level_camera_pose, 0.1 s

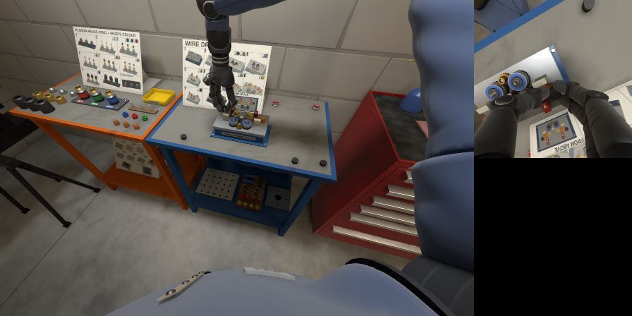R -57 431 633, 0 100 -1, -71 0 70, 10, tips 0 -18 175, 15 10 176, -15 20 179. Base. Camera 536, 0 77 63, 100 0 0
R486608408500600499429500570010t500500500i500500500m500500500 B500500500

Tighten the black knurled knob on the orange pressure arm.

R486608409500600499429500571013t500499500i500501500m500501500
